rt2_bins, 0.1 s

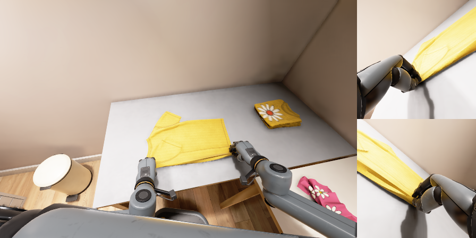R 425 -223 811, 28 8 -96, 92 27 29, 0, tips 18 45 120, 25 60 125, 6 59 125, -13 52 121. L 317 143 805, 28 9 -96, -91 -28 -29, 0, tips 14 -51 119, 24 -51 123, 6 -56 124, -13 -50 121. Base. Camera 126 8 1408, 62 7 -78, 11 -99 0

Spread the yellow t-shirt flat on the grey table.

0 126 127 126 128 128 128 255 128 128 128 128 128 128 128 128 128 128 128 128 125 128 127 128 128 128 255 128 128 128 128 128 128 128 128 128 128 128 128 128 128 128
